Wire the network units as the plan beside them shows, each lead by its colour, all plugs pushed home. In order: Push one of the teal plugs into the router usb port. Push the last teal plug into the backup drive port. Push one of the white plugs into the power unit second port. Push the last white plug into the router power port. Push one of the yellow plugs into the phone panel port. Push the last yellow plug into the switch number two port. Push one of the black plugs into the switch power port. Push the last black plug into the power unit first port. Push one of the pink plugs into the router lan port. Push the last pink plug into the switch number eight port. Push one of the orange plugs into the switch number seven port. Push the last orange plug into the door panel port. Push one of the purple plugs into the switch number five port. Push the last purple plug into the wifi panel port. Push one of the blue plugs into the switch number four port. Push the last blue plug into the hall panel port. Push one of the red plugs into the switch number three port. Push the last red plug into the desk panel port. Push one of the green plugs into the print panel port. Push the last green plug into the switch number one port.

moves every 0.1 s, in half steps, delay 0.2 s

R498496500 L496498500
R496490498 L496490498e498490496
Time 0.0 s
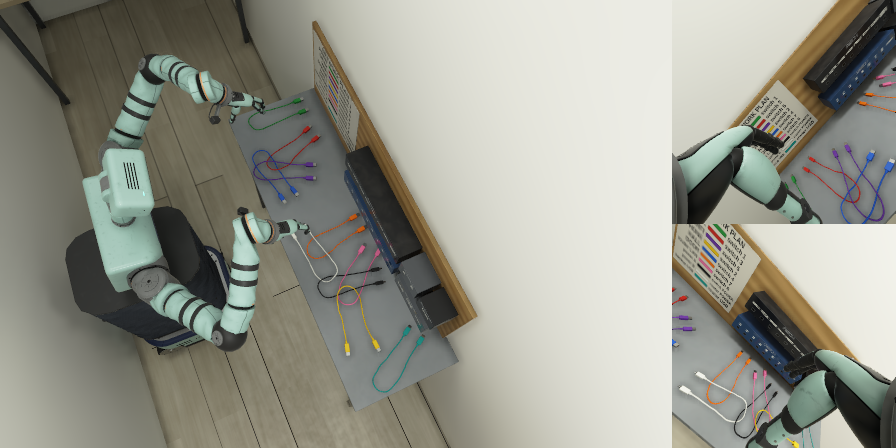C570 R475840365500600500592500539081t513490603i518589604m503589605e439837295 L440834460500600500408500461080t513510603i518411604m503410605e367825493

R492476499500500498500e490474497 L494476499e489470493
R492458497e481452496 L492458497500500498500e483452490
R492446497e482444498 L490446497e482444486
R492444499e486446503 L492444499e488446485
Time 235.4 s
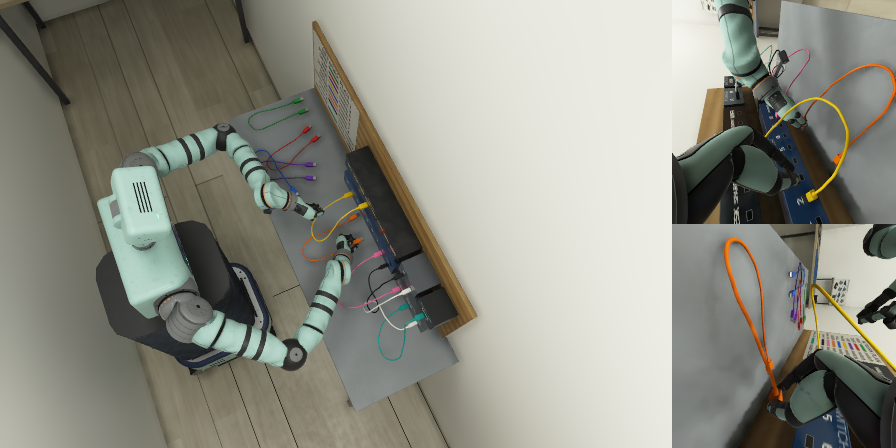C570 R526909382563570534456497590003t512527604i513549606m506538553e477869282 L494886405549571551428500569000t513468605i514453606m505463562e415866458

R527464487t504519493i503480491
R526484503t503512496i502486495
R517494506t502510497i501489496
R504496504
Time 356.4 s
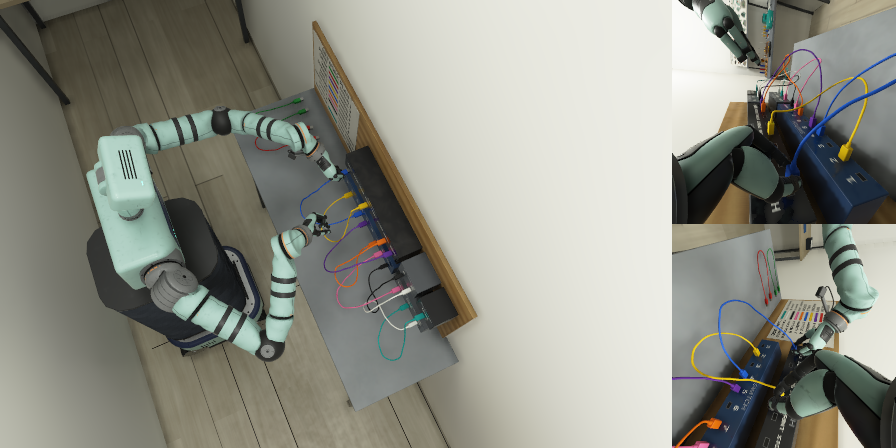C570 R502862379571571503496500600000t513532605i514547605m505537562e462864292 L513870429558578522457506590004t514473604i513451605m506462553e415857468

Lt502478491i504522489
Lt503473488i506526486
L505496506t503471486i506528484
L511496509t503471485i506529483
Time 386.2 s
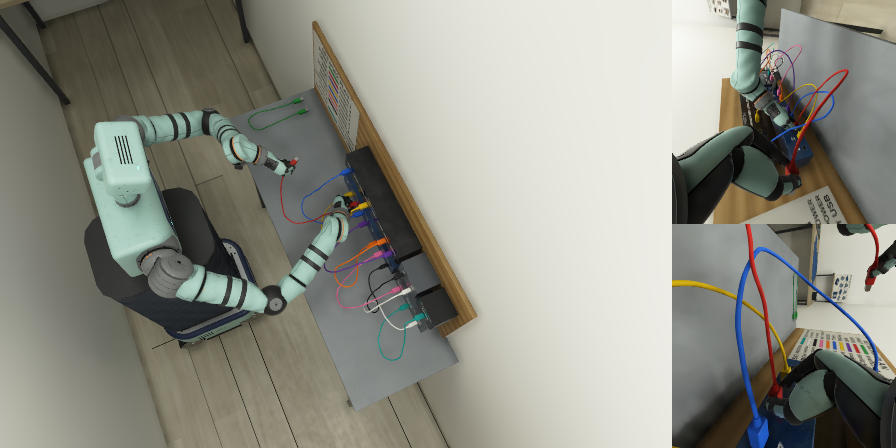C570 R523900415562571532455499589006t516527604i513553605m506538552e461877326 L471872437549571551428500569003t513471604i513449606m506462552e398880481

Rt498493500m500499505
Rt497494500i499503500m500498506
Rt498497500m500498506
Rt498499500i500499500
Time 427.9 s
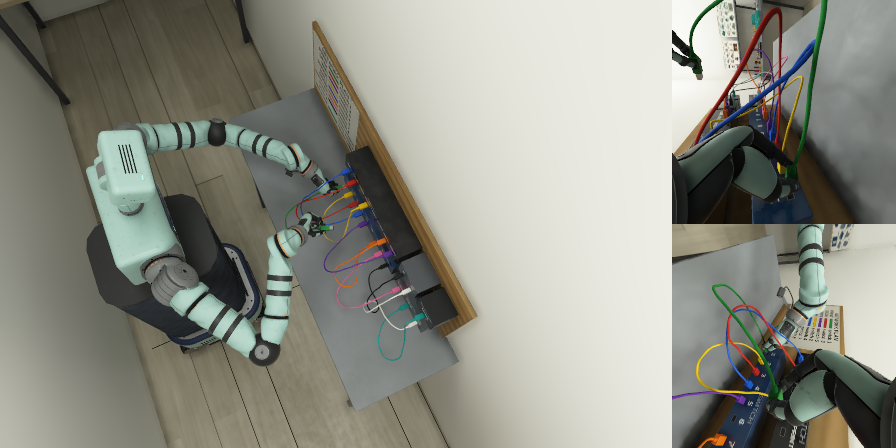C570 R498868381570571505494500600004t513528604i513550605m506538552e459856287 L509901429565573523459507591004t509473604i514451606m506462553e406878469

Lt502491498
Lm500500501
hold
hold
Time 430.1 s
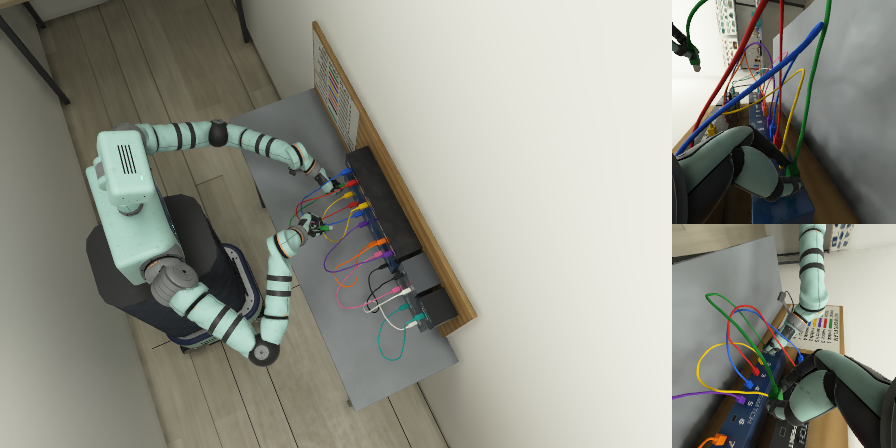C570 R498868381570571505494500600004t513528604i513550605m506538552e459856288 L512901430564573524459507591004t513474605i513451606m506462554e408876468

Lt501484495i502516494
Lt501482493i503518492
Lt502480492i504520491
L502498504t503472487i504528485
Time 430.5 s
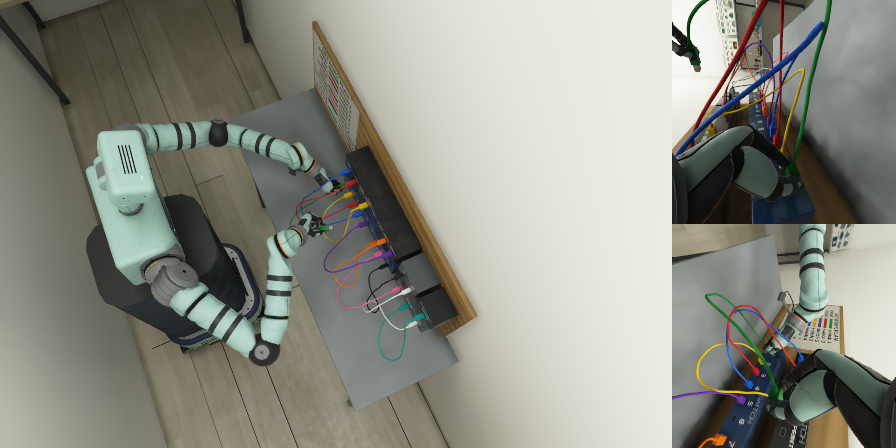C570 R498868381570571505494500600004t513528604i513550605m506538552e459856288 L512901430564573524459507591004t512473605i513451606m506462553e408876468

L507498505t504467484i502531481
L511496507500500500500i505532481
L513496509t505467483
L515496511
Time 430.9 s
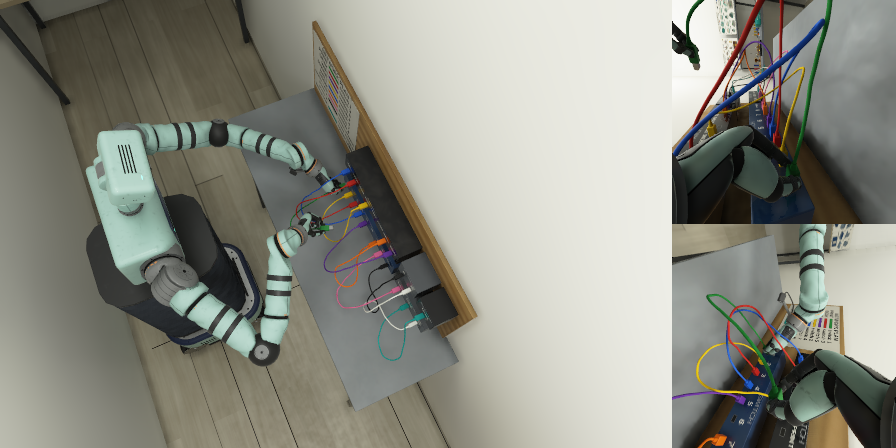C570 R498868381570571505494500600004t513528604i513550605m506538552e459856288 L513901431564573523459507591003t512473604i514452606m506462553e409875467

L517498512
L515498511
hold
L507500507
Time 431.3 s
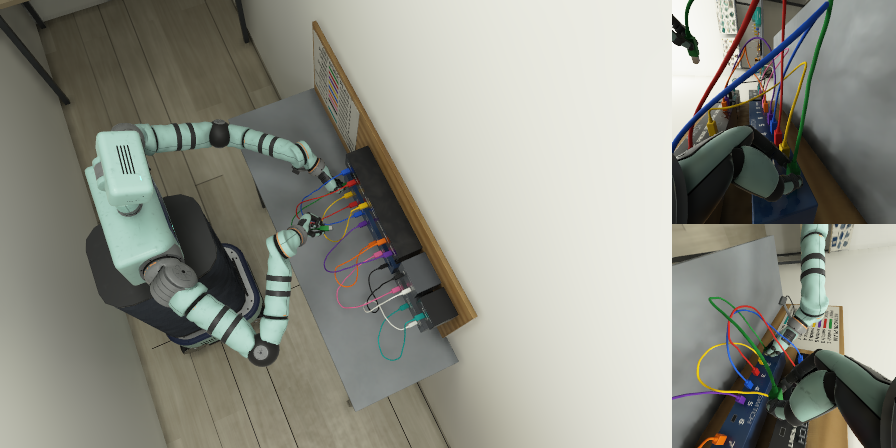C570 R497868381570571505494500600004t513528604i513550605m506538552e459856288 L515900432564573523459507591003t516472604i514452606m506462553e410873465

L496500502
L492500499
hold
hold
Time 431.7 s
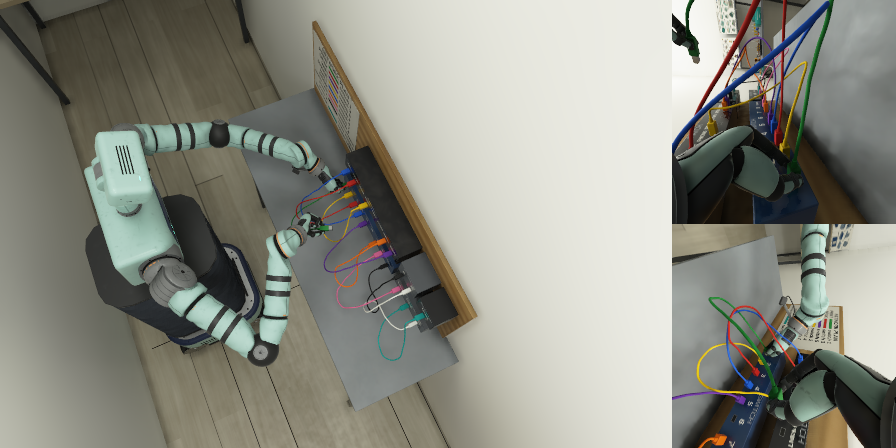C570 R498868381570571505494500600004t513528604i513550605m506538552e459856288 L514900431564573523459507591003t515472604i514452606m506462553e409874466

hold
hold
Lt503474489i505527486
Lt502481493i503520491m500500499
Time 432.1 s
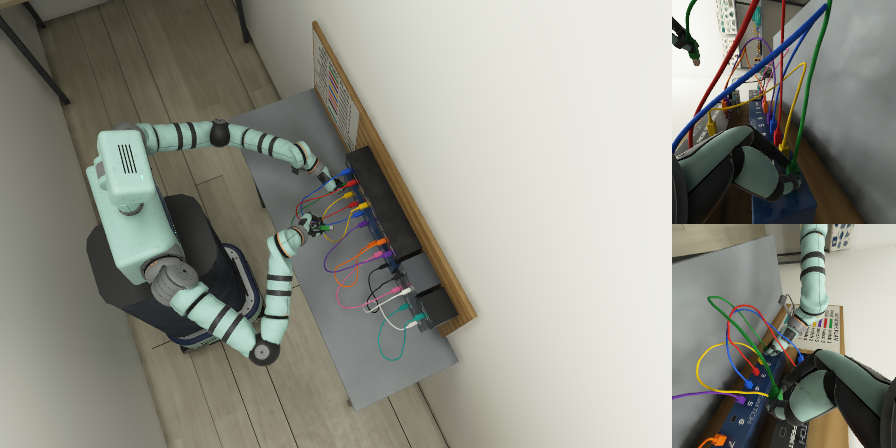C570 R498868381570571505494500600004t513528604i513550605m506538552e459856288 L514900431564573524459507591003t514472604i514452606m506462553e409874467

Lt502484495i503517493
R504496500500496500500 Lt501492498i501509497
R514494501500488502500 Lt500499500i499501500m500500501
R522492500498480504500 L494498501t499500500i497499500m500500501
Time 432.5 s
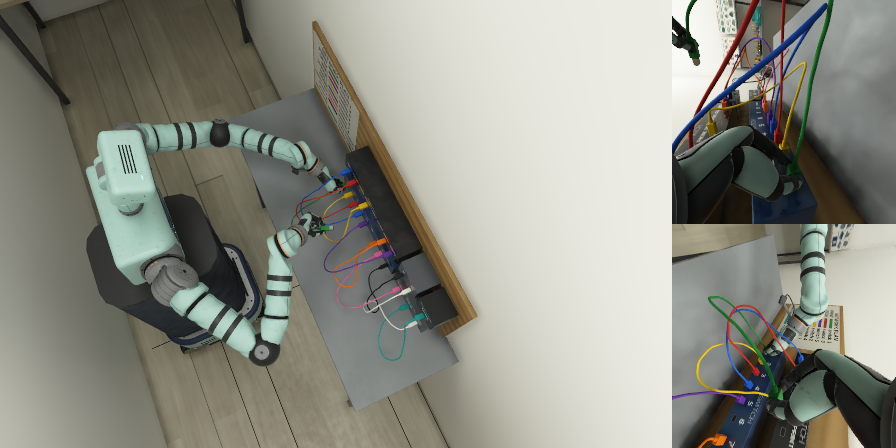C570 R499868381570571505493500600004t513528604i513550605m506538552e459856287 L514900431564573524459507591004t515473605i517451606m506462552e409874467

R530490499499476506500 Lt500501499i499499499
R532490501499474506500t501512496i502487495 L492488503t500501499i499499499
R532490501500472504500t501515495i503484494 L484474506t500502499i499498499
R534490502500474504500t501518494i503482493 L470468519t499493499i500508498m499501509
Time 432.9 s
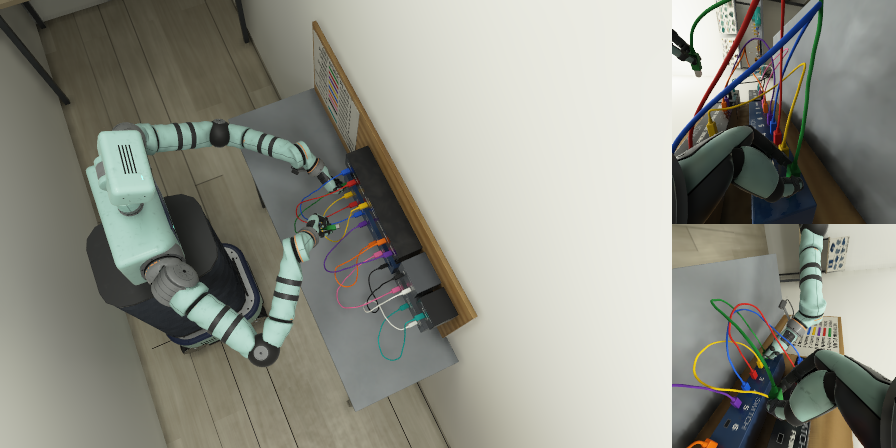C570 R505867382565574516476500597004t513528604i513550605m506538552e459854287 L514900431564573524459507591007t514475604i514449606m506462553e409875467

R539492504500476504500t501520492i503480491 L454476543t500487497i502515496m500501507
R543500512498480504500t502523491i502478489 L437478557t501481495i503520493m500500503
R546508519498488502500t504525489i504475487 L421472554t499502501i499498501m500500504e442516562
R545512524i504476487 L417460537t499502502i499494502
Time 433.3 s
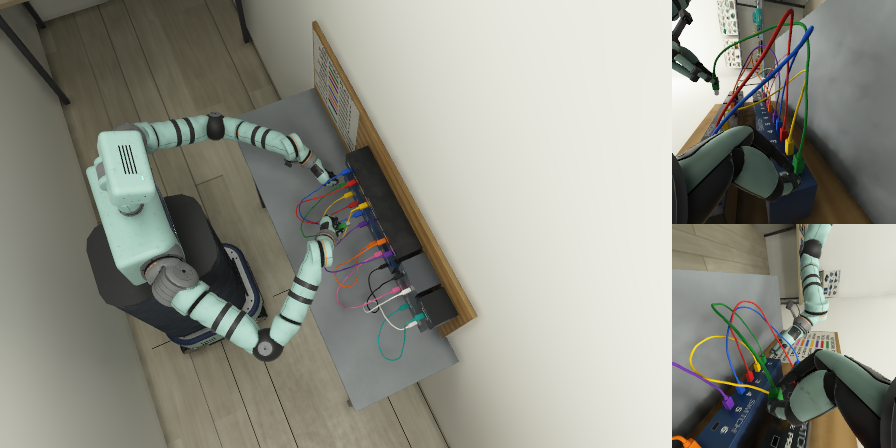C570 R514867383558577528458498591003t512528604i514550605m506538552e463855293 L505894439564573524458507591000t513467603i515459603m506463559e401876478

R542514522500500498500i504476488 L421444514t501493498i501506498m500500502
R538510520 L429432491t500500501i500498501m500500501
R536504516 L439424472t501496499i501503499
R525500511 L448422459500496502500t500502501i500496501
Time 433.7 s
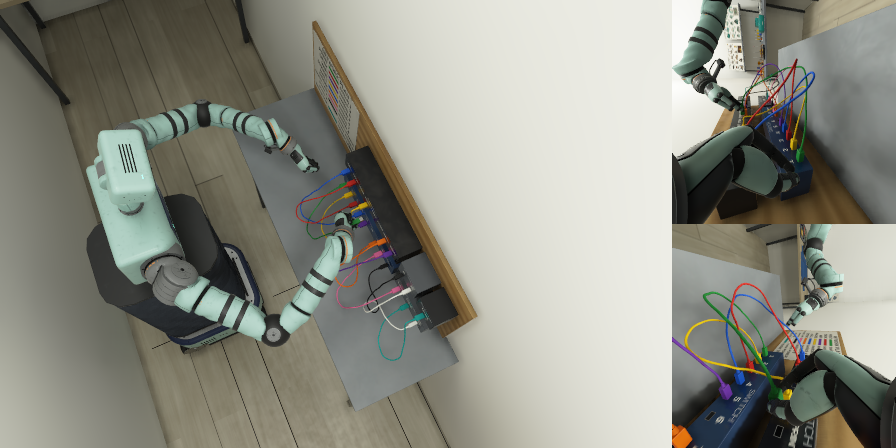C570 R524870388557577529456498590003t512528604i513549605m506538552e467858303 L488883443565573524458507591000t513467604i514457604m505463562e391875489

L457424450500490502500i499497501
R500498500t504522491i504479490 L474436440502482502500
Rt503514495i502486494 L495454434506474501500
Rt503511497i502489496 L509468433506468501500
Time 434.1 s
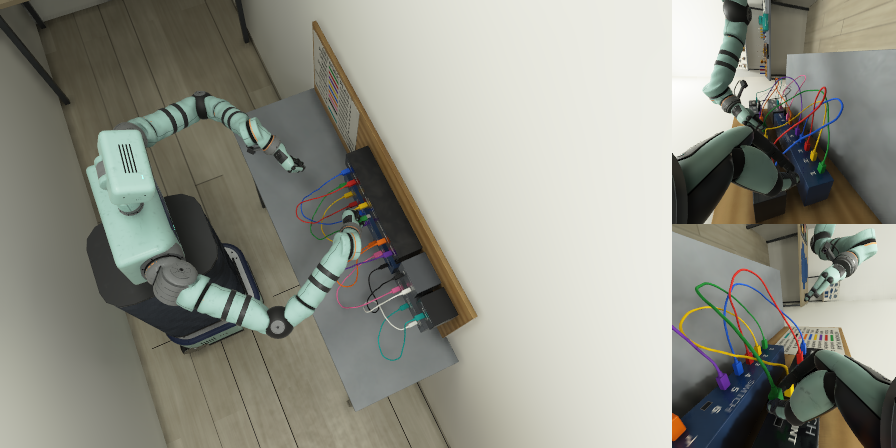C570 R528870390557577529456499590003t512528604i513549605m506538552e468858306 L479868433562573529451506587000t513468604i514453606m505464562e396867489

L513474432506466501500e569472429
L512476440506470501500e559476428
Rt501512496i502489496 L509480453506478499500e544478441
L503486472504486500500
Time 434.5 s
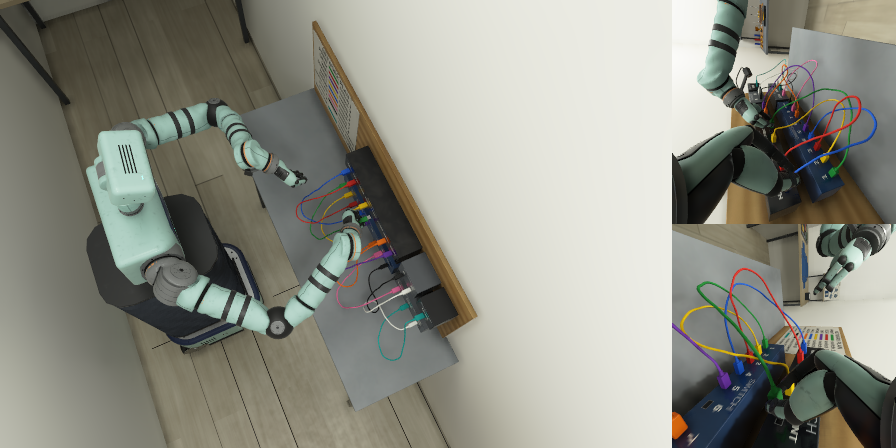C570 R528871389557577529457499590004t514527605i513550605m506538552e468858306 L482863419552572547432501573000t513468604i513453606m505464562e411861475

R494494503500498500500 L497492490
hold
R496496502
hold
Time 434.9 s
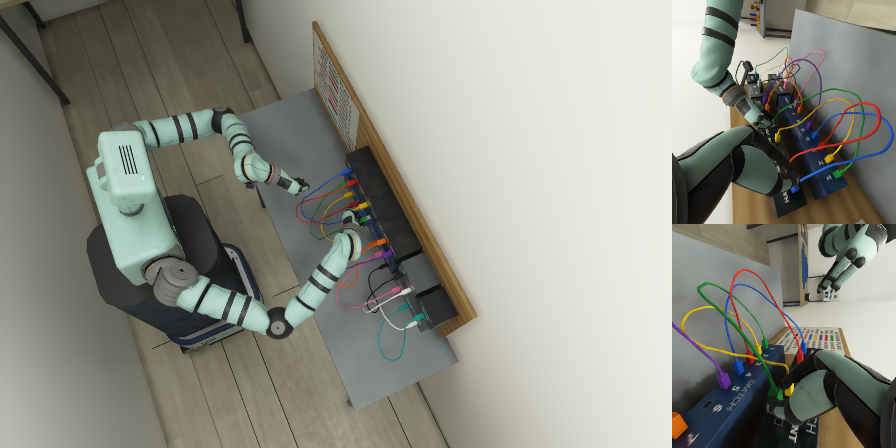C570 R528870389557577529456498590004t514527604i514550605m506538552e468858306 L483861416549571551427500569000t513468604i513453606m505464562e414858470

hold
hold
hold
R496496502
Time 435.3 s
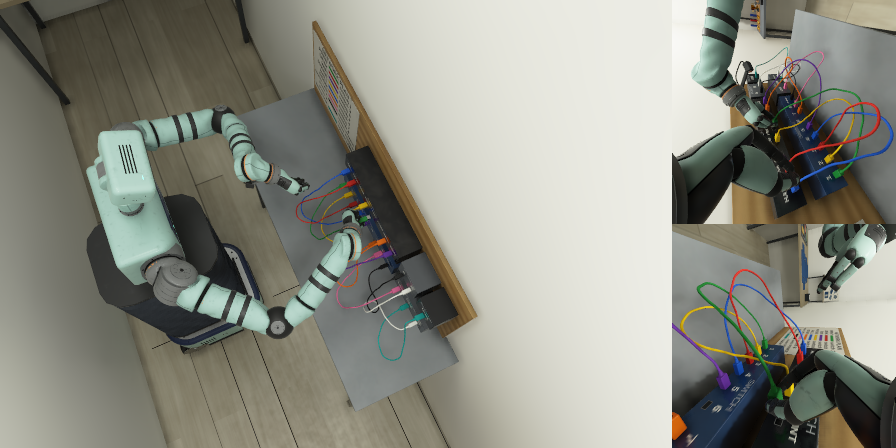C570 R528870389557577529456498590004t514527604i514550605m506538552e468858306 L483862416549571551428500569000t513468604i513453606m505464562e414858470

hold
R496496502
hold
hold
hold
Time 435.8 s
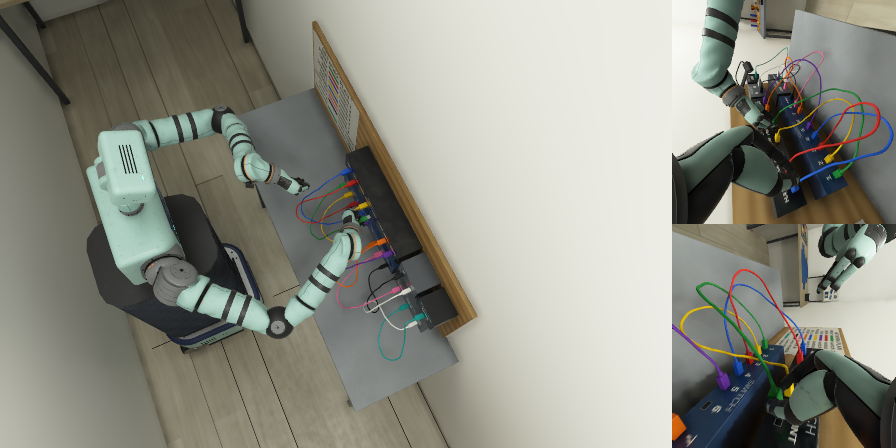C570 R528870389557577529456498590004t514527604i514550605m506538552e468858306 L483862416549571551428500569000t513468604i513453606m505464562e414858470

hold
R500494502494502503500
R504492502491504507500
R506492503492502505500
R509492505494502503500
R509494505
